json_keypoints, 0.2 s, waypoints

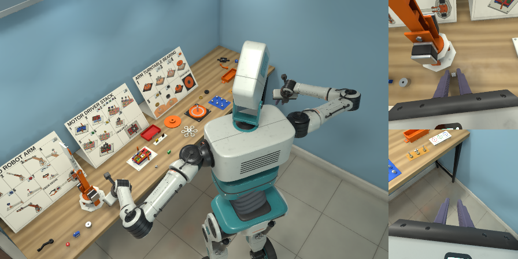R 477 -463 119, 46 -19 -87, -38 -92 0, 25. L 270 613 20, 43 31 -85, 59 -81 0, 23. Base. Camera -695 461 1403, 66 -21 -72, -35 -94 -4
{"right": {"points": [421.8, -439.9, 222.9, 486.0, -441.8, 119.0, 468.6, -483.7, 118.9]}, "left": {"points": [218.4, 575.3, 122.0, 282.2, 595.5, 20.1, 257.0, 629.9, 20.1]}, "base": [0.0, 0.0, 0.000]}

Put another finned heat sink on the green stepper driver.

{"right": {"points": [421.7, -440.0, 222.8, 486.0, -441.9, 119.0, 468.6, -483.8, 118.9]}, "left": {"points": [218.3, 575.2, 122.2, 276.7, 602.8, 20.3, 262.3, 622.5, 20.3]}}
